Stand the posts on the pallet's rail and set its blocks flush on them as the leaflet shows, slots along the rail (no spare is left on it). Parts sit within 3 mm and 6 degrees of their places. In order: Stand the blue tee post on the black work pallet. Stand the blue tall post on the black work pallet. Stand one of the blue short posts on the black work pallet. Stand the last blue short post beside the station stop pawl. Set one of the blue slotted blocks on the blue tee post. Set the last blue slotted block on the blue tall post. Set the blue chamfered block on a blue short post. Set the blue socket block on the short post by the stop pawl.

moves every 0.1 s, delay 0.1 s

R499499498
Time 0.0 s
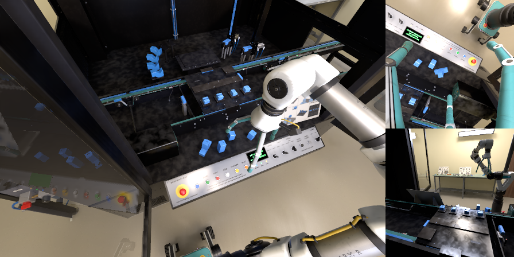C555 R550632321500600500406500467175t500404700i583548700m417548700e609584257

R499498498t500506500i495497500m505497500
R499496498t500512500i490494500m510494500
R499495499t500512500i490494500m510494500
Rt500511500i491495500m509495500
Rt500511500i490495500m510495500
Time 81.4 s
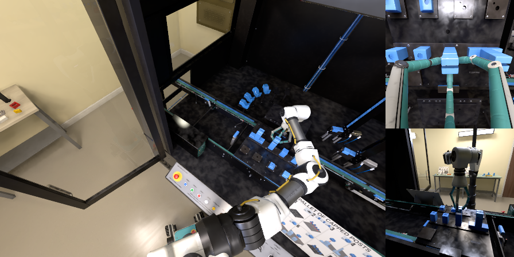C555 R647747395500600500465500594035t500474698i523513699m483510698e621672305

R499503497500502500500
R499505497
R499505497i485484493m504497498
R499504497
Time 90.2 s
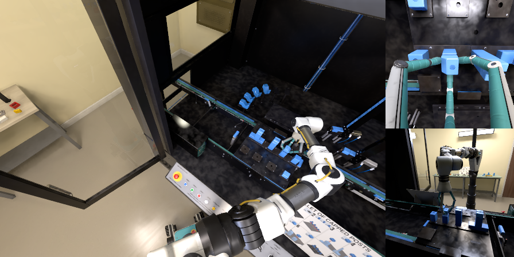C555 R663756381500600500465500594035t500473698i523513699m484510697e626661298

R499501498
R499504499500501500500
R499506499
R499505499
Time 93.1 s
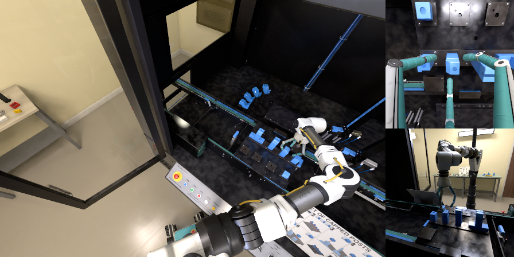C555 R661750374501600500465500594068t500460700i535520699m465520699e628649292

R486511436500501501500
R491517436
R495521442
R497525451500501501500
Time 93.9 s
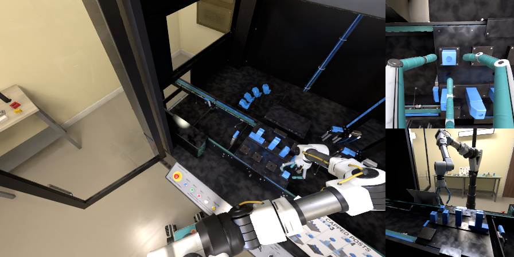C555 R656762342500600501467499594068t500460700i535520699m465520699e627625280

hold
hold
hold
R499498499
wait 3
R499499500
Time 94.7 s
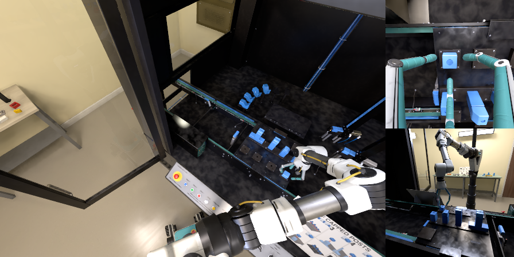C555 R656764342500600500466500594068t500460700i535520699m465520699e627626281

hold
hold
hold
R499509499t500503500i498499501m502498501
R499518499499499500500t500509500i493496501m507496501
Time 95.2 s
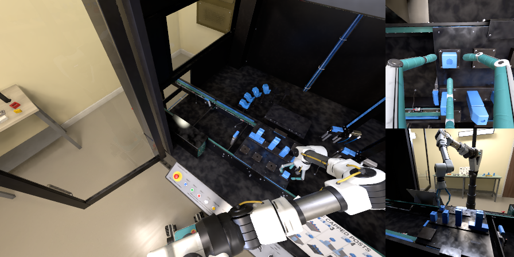C555 R656765342500600500466500594068t500460700i535520699m465520699e627626281

R499523499t500512500i490494500m510494500
R500519500t500513500i489494500m511493500
R499511499500500499500t500512500i489494500m511493500
R499504499t500501500i496498500m505497500
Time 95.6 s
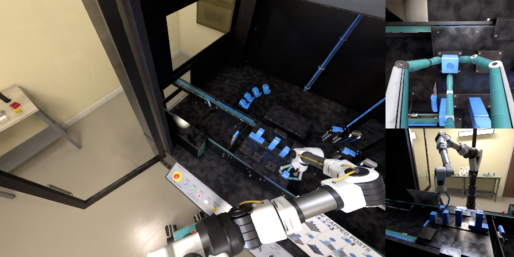C555 R656772342500600499466501594042t500474700i525515700m477513700e628631283

Rt500502499i498498499
Rt500508497i492493497m506497497
Rt500514496i486490495m513493495
Rt500517496i482487494m517491494
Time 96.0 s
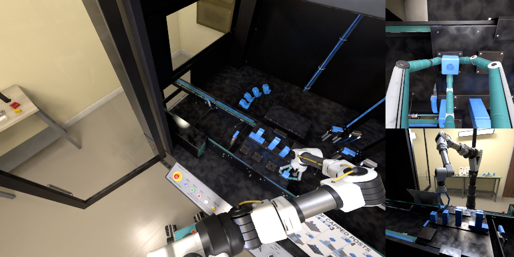C555 R656773342500600499466501594036t500475699i523515700m482510699e628632284

Rt500514497i484488495m512493496
R499498499t500511497i487489496m509494497
R499494500m508494497
R500488500
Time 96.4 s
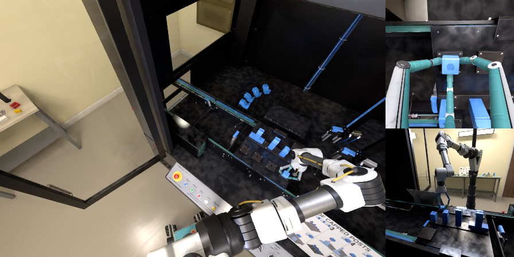C555 R656772342500600499466501594035t500476699i523515700m483510699e628632284

R501478502
R502469503
R506460508
R512454513i488488496
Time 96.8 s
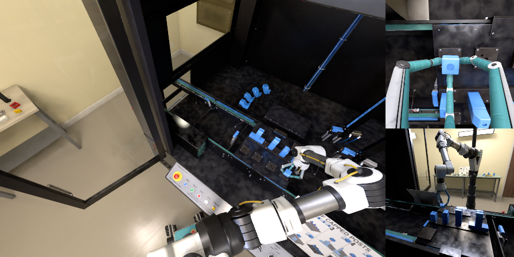C555 R657765343501600499466501594035t500476699i523515700m483510699e628629282

R521457523
R531465531
R537479539
R541491542500499500500
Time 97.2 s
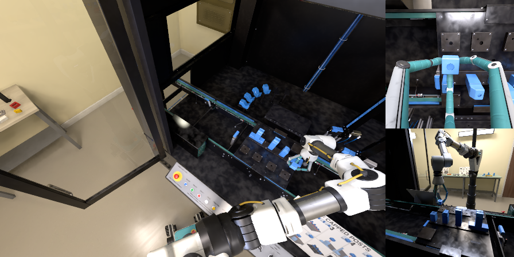C555 R665752352500600500466500594035t500476699i523515700m483510699e628628281

R537500539t500512497i487487495m509494497
R531505533
R522508523i486486495m510494497
R514509514t500514496i484485494m512493496
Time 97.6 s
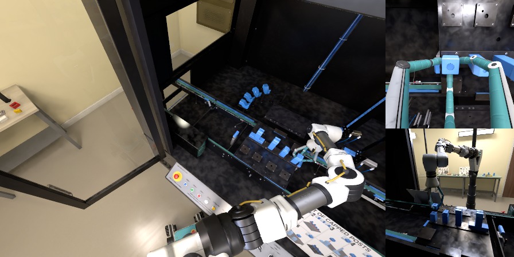C555 R677752365499600499465500594035t500476699i523515700m483510699e628646290

R507506506t500513497i486487495m510494497
R502502501t500511498i488488496m508495498
hold
hold
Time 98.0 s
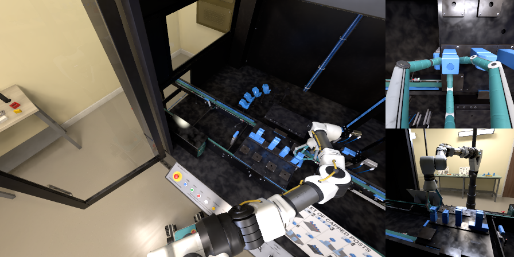C555 R680755368500600499465501594035t500475700i524514700m484510699e627656295

Rt500512497
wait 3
R497497496
Rm507495498
hold
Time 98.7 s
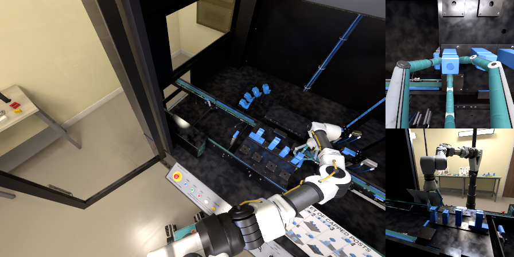C555 R680755368500600499465501594035t500475700i524514700m484510699e627656295

hold
hold
R499501498
R500504498
